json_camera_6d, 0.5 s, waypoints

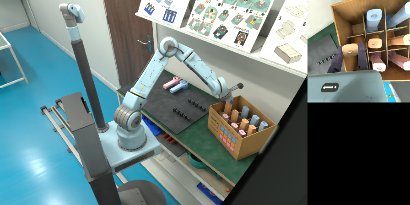R 448 -2 1355, 60 43 68, 41 56 -72, 35. Base. Camera 1085, -7 -78 -63
{"arm": {"position": [0.448, -0.002, 1.355], "rotation": [0.693, -0.703, -0.160, 0.406, 0.564, -0.719], "gripper": 0.035}, "base": [0.000, 0.000, 0.000]}

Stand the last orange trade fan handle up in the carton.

{"arm": {"position": [0.453, 0.028, 1.380], "rotation": [0.686, -0.713, -0.145, 0.439, 0.564, -0.699], "gripper": 0.000}, "base": [0.000, 0.000, 0.000]}
